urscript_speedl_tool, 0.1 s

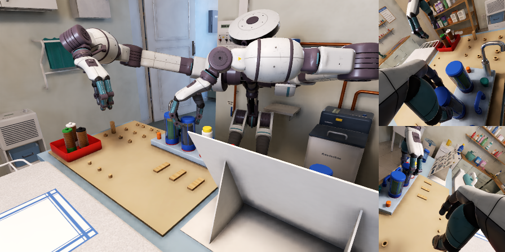R -329 248 843, 0 100 0, 63 0 -77, 55, tips 21 21 153, 30 96 155, 6 95 155. L -12 323 826, 0 100 -1, 98 0 18, 46, tips 27 -24 153, 30 -92 154, 5 -89 154. Base. Camera 479, -1 38 92, 100 2 0

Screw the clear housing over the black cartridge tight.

speedl(in_tool([0.000, 0.000, 0.000, 0.00, 0.00, 0.00]), a=5) # right
rq_move(138) # right
set_thumb([0.000, 0.000, 0.000]) # right
set_index([0.000, 0.000, 0.000]) # right
set_middle([0.000, 0.000, 0.000]) # right
speedl(in_tool([0.000, 0.000, 0.000, 0.00, 0.01, 0.43]), a=5) # left
rq_move(188) # left
set_thumb([-0.012, -0.002, 0.008]) # left
set_index([0.000, 0.000, 0.000]) # left
set_middle([0.000, 0.000, 0.000]) # left
set_base([0.000, 0.000, 0.00])
